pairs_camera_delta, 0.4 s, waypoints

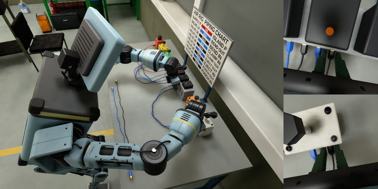R 301 192 929, 25 61 75, 22 72 -66, 21. L 226 -48 1147, 25 61 75, 22 72 -65, 21. Base. Camera 861, 0 -67 -74

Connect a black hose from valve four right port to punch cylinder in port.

R: position x=-1 y=-4 z=-6 rotation rx=-0.1 ry=+0.2 rz=+0.4 | L: position x=-1 y=-4 z=-6 rotation rx=+0.1 ry=-0.1 rz=-0.2 | base forward=+0 left=+0 turn_left=+0.0
